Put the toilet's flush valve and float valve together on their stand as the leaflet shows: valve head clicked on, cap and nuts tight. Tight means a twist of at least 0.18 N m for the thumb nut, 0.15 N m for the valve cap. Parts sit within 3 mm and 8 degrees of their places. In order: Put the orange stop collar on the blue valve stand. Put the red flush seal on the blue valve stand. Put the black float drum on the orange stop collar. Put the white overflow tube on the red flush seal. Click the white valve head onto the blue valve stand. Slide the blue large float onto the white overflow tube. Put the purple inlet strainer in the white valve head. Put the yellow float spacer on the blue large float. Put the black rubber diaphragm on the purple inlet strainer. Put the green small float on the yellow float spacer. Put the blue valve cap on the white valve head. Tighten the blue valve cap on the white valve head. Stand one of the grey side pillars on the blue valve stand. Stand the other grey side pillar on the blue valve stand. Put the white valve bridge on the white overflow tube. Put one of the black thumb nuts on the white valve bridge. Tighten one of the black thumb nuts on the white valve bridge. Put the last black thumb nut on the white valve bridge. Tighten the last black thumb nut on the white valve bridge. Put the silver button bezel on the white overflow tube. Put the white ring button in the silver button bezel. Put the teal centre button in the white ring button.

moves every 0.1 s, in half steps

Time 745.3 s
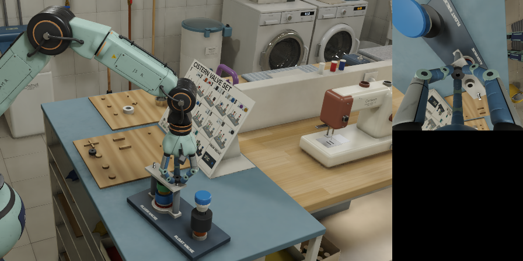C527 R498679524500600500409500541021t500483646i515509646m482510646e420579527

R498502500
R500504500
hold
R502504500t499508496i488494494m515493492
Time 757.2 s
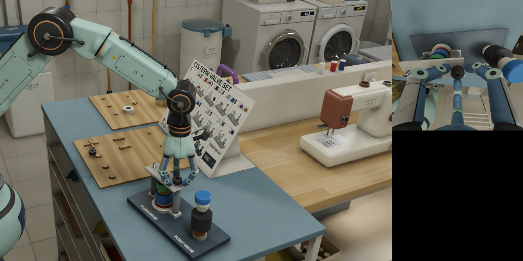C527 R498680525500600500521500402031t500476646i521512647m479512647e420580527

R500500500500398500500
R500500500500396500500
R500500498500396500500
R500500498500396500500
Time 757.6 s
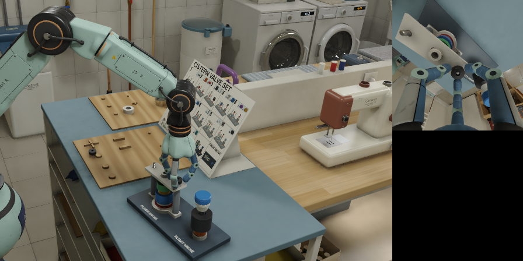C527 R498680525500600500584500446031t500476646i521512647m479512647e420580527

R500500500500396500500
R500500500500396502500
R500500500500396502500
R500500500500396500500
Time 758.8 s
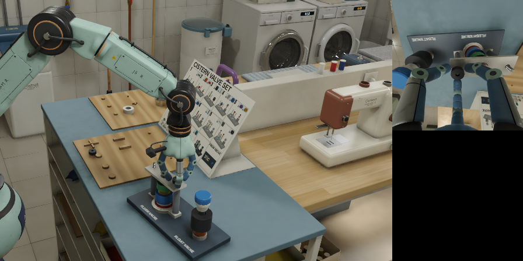C527 R498680524500600500478500598031t500476646i521512647m479512647e420580527

R500500500500400500500
R500500500500408500500
R500500500500422500500
R500500500500442500500
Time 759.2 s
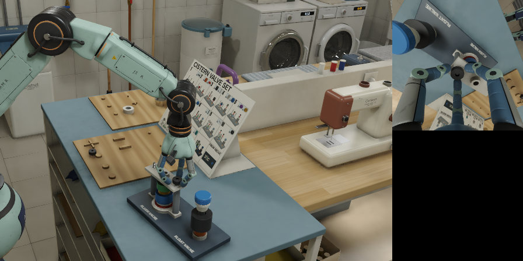C527 R498680524500600500426500567031t500476646i521512647m479512647e420580527

R500500500500458500500
R500500500500472500500
R500500500500482500500
hold
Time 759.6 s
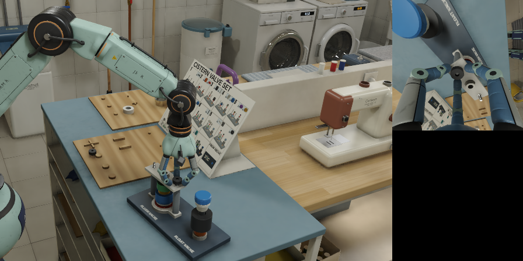C527 R498680524500600500409500541031t500476646i521512647m479512647e420580527

hold
Rt500504500i496497500m504498500
hold
Rt500505500i495497500m505498500
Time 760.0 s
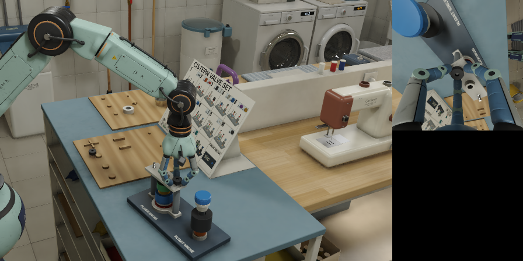C527 R498680524500600500409500541026t500479647i518510647m482510647e420580527

Rt500499500i495497500m502499500
R500500500i497499500m500500499
Rt500505498i495497497m506496497
Rt500510497i490495495m511494495
Rt500508497i491495495m510495496
Rt500508497i490494495m511494495
hold
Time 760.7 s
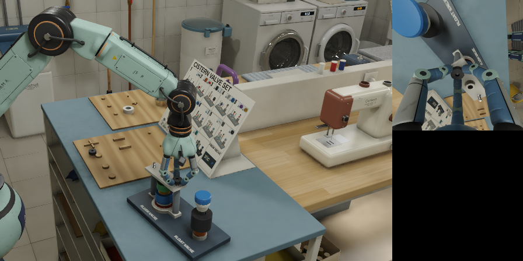C527 R498680524500600500409500541022t500480646i516509647m483510647e420580527

R500500500500508500500
R500500500500518500500i490495495
R500502500500532500500
R500502500500546500500
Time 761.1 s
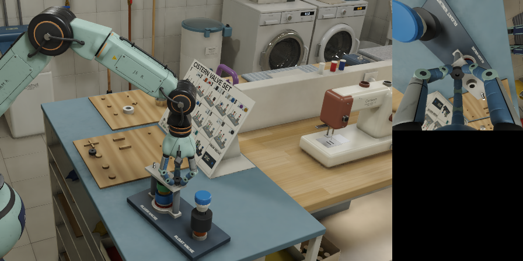C527 R498680524500600500415500553022t500481646i516508647m484511646e420580527

R500502500500562500500
R500502500500572500500
R500502500500586500500i489496495m510492495
R500502500500596500500t500509496i487495494m512491494
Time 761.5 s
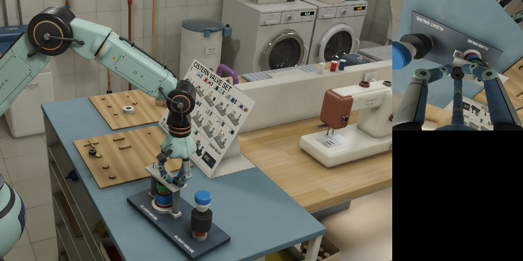C527 R498680524500600500447500585022t500481646i516508647m484511646e420580527

R502502500500600500500t500510496i486495493m513491493
R502500500500600500500i485495492m514490492
R500500498500600500500m513490493
R500502498500600500500i485495493
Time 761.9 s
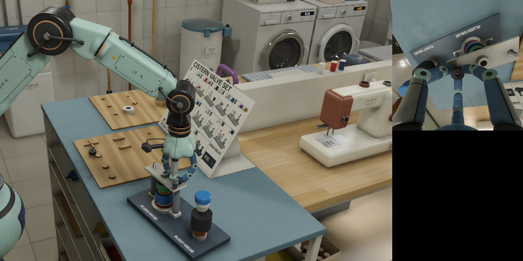C527 R498680525501600500519500598021t500481646i516508646m484511646e420580527

R502502498500600500500
R502502498500602500500
R500502498500602500500
R500502498500602500500
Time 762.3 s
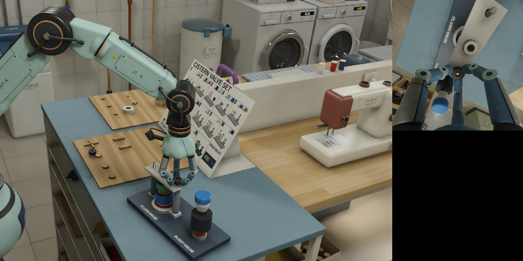C527 R498680525500600500582500558021t500481646i516509646m484511646e420580527

R500500498500602500500
R500500498500602500500
R500502498502600500500i485496493
R500502498502602500500
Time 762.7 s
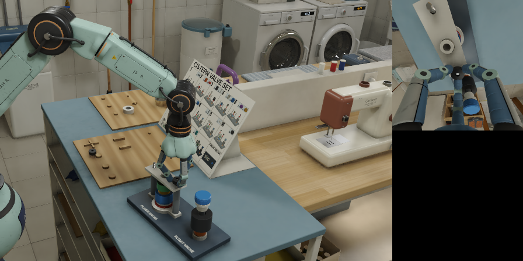C527 R498680525500600500599500485021t500481646i516509646m484510646e420580527

R500502498500600500500
R500502498500600500500
R500502498500602500500
R498502498500600500500
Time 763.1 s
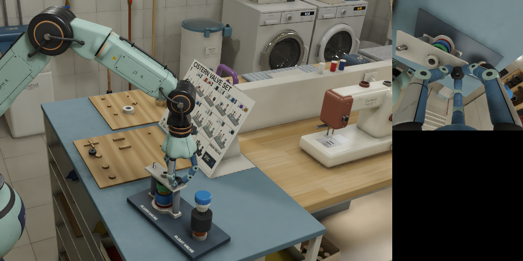C527 R498680525500600500561500421021t500481646i516509646m484510646e420580527

R498500498500602500500i484497493
R498500498500600500500
R498502498500600500500
R498502498500600500500
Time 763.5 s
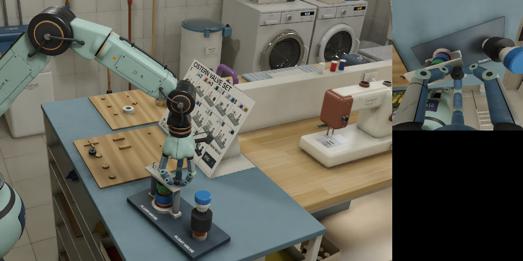C527 R498680525500600500479500402021t500481646i515509646m484510646e420580527

R498502498500600502500
R498502500500600502500
R498502500500590500500
R498502500500578500500
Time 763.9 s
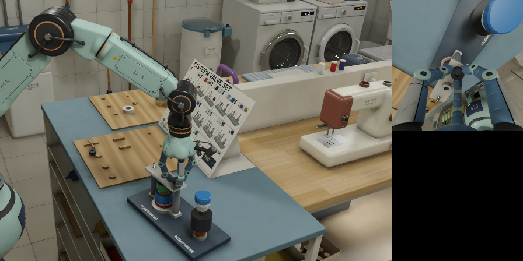C527 R498681524500600500419500441021t500481646i515509646m484510646e420580527

R498500500500564500500t501511495
R498502500500548500500
R498502500500532500500
R500500500500520500500
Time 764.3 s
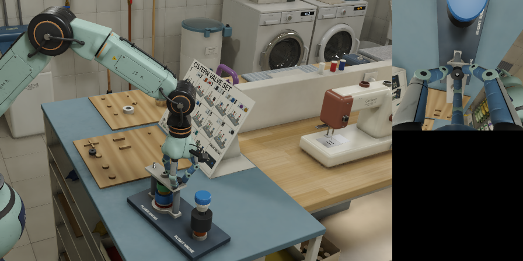C527 R498681524500600501403501475021t500481646i515509646m483510646e420580527

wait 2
Rt501507497i490498496m510494495
Rt500503499i496499499m504498499
Rt500499500i501500500m499500500
Rt500497500i502501500m498501500
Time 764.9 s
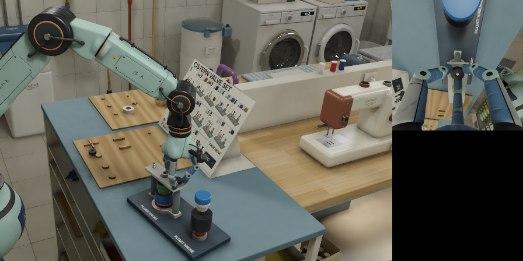C527 R498680524500600501402501479024t500480647i517509647m482511647e420580527

Rt500496500i503502500m497502500
hold
Rt500499500i503502500m498501500
hold
hold
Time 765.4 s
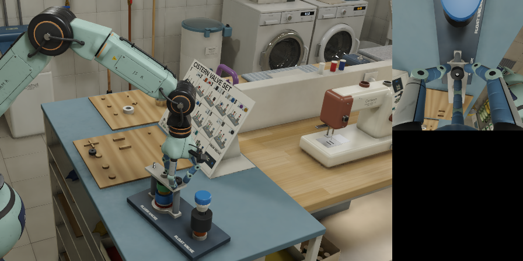C527 R498681524500600501402501479031t500477647i520512647m479512647e420580527

R500500500500494500500t500499500
R500498500500486500500
R500498500500476500500
R500498500500466500500
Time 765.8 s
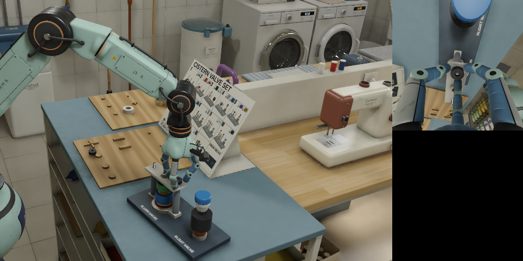C527 R498680524500600501406501465032t500476647i520512647m479512647e420580527

R498500500500452500500
R498500502500436500500
R500500502500420500500
R500500500500406500500
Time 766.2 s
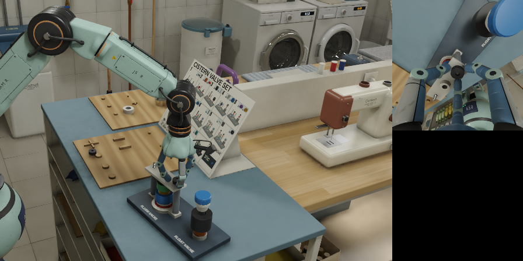C527 R498680525500600501436500423032t500476647i520512647m479512647e420580527

R500500500500398500500
R500500500500394500500
R500500498500396500500
R498500498500396500500
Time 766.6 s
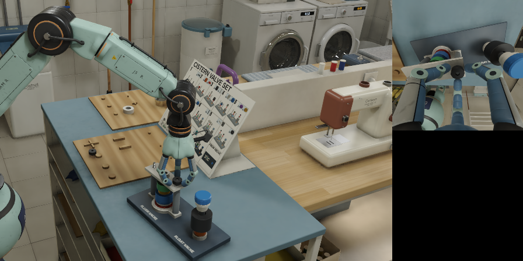C527 R498680524500600500510500400032t500476647i520512647m479512647e420580527

R498500500500394500500
R500502500500394500500
R502502500500394500500
R500502500500398500500
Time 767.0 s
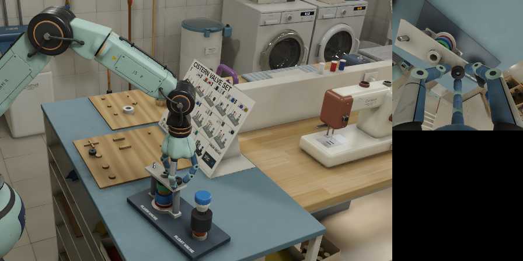C527 R498681525500600500578500438032t500476647i520512647m479512647e420580527

R500500500500398500500
R500500500500398500500
R500500500500396500500
R500500500500396500500
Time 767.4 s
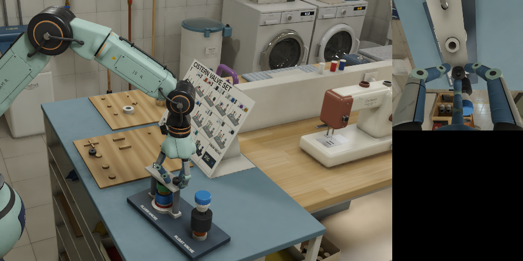C527 R498681525500600500599500512032t500476647i520512647m479512647e420580527

R500498500500394500500
R500498500500398500500
R500498500500396500500
R502500500500396500500
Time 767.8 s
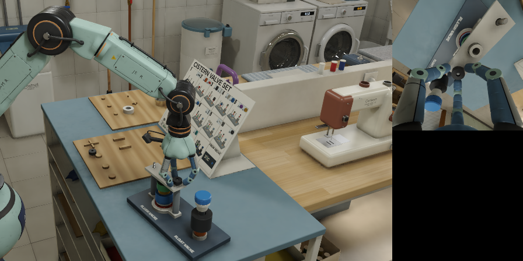C527 R498680525500600500562500578032t500476647i520512647m479512647e420580527

R502500502500398500500
R500500502498396500500
R500500500498398500500
R500500500500396500500
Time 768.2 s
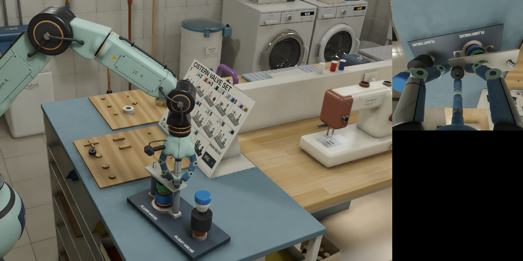C527 R498680525500600500488500599032t500476647i520512647m479512647e420580527

R500500500500394500500
R500500500500400500500
R500500500500410500500
R500500500500424500500
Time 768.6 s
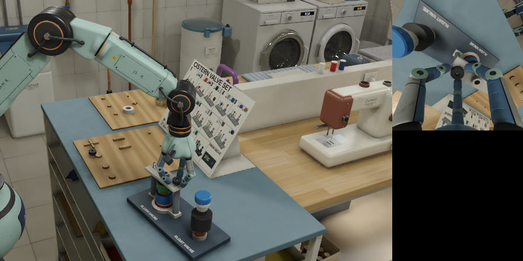C527 R498680524500600500426500567032t500476647i520512647m479512647e420580527

R500500500500442500500
R500500500500458500500
R500500500500472500500
R498500500500482500500
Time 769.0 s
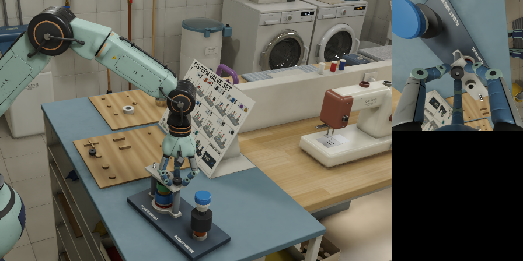C527 R498680524500600500410500543032t500476647i520512647m479512647e420580527

R498500500500490500500
R500500500
hold
Rt500505500i496497500m504497500
Rm505497500
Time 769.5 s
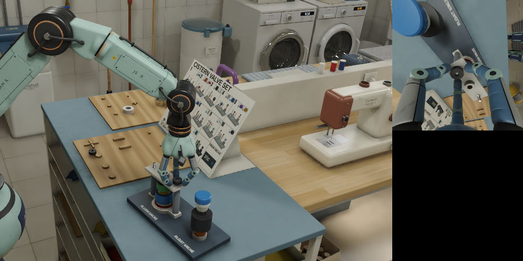C527 R498680524500600500408500540032t500476647i520512647m479512647e420580527

Rt500505500i495497500m505497500
Rt500500499i495497500m505497500
Rt500502499i499500499m502499499
Rt500506498i494497497m507496497
Rt500511496i490494494m512493493
Rt500513495i486492493m515491492
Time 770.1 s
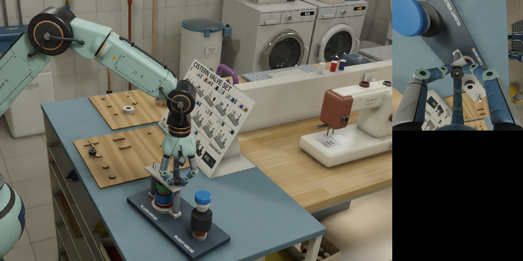C527 R498680525500600500408500540022t500480647i516509646m484509647e420580527

hold
R498500500500502500500
R498500500500510500500t500508497i491495496m510495495
R500500500500518500500i490494495m511494495
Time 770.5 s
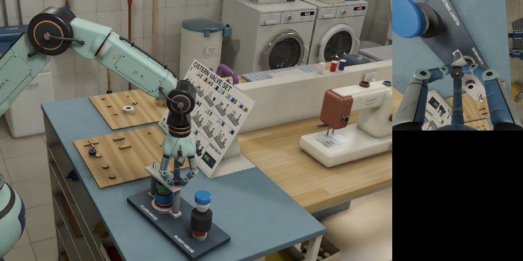C527 R498680525500600500411500545022t500480647i516509646m484509647e420580527

R500502500500532500500t500510496i489494494m512493494
R498502500500546500500t500509496i490494495m511494495
R498502500500562500500i490495495m510494495
R500502500500572500500i489494495m511494494
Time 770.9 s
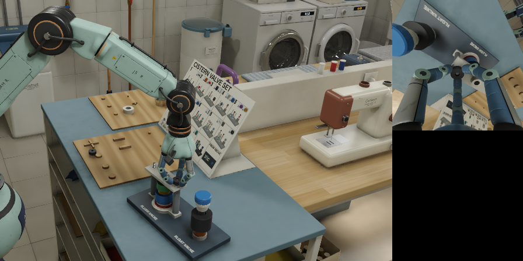C527 R498680525501600500434500575022t500480647i516509646m484509647e420580527

R498502500500586500500t500511496i488493494m513493494
R498502500500596500500t500512495i487492493m514492493
R498502500500598500500
R498500500500600502500t500511495
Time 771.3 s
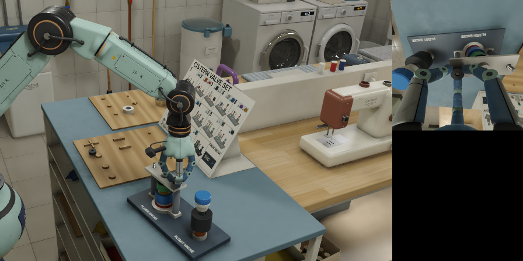C527 R498680525501600499500501600021t500481647i516509646m484510647e420579527

R498500500502602502500m514491492
R498502500500600500500
R498502500500602500500
R498502500500602500500
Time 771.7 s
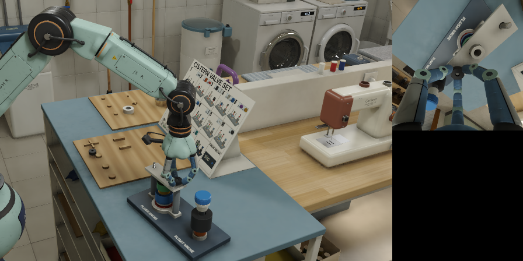C527 R498681525500600500569500572021t500481646i516509646m484510647e420580527

R498502500500600500500
R498502500500600500500
R498500500500602500500
R498500500500600500500
